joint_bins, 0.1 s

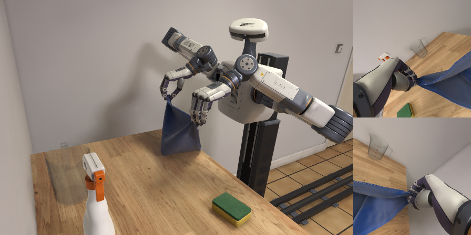R joints 123 2 -95 99 -107 98 -73, 506 80 208, 25 -6 -97, 94 -23 26, 0, tips 18 43 122, 21 60 125, 4 56 125, -12 53 121, -28 56 109. L joints 93 77 -62 121 71 -78 44, 521 336 212, 26 -1 -97, -97 0 -26, 0, tips 15 -39 125, 21 -53 126, 3 -52 126, -13 -47 121, -28 -49 110. Torso joints 627. Camera 915 981 521, -41 -83 -38, -90 43 4

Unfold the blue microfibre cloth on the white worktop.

133 129 131 123 127 126 119 0 128 128 128 128 128 128 128 128 128 128 128 128 128 128 128 137 124 127 120 131 128 121 0 128 128 128 128 128 128 128 128 128 128 128 128 128 128 128 127
